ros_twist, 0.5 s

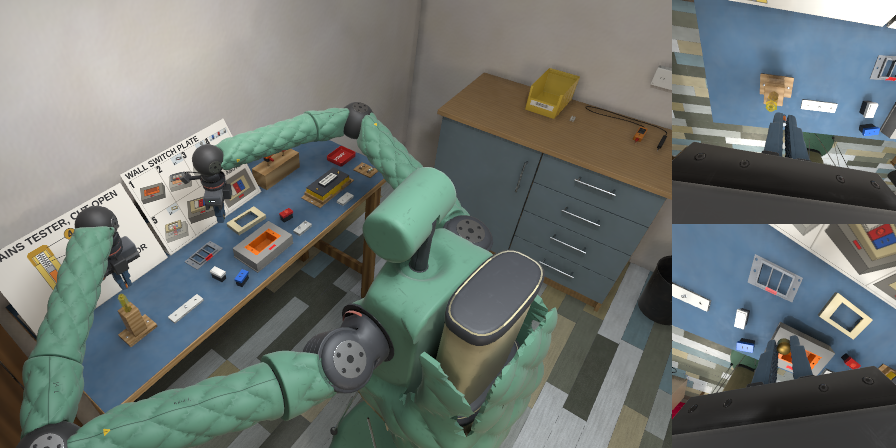R 707 110 993, 0 0 -100, 72 -69 0, 18. L 646 453 1021, 0 -1 -100, 0 -100 1, 6. Camera -308 646 1987, 51 -52 -69, -72 -70 0

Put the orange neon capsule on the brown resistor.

right_twist: {linear: {x: 0.000, y: 0.000, z: 0.000}, angular: {x: 0.00, y: 0.00, z: 0.00}}
right_gripper: {position: 0.012}
left_twist: {linear: {x: 0.004, y: 0.039, z: -0.015}, angular: {x: 0.00, y: 0.00, z: 0.00}}
left_gripper: {position: 0.006}
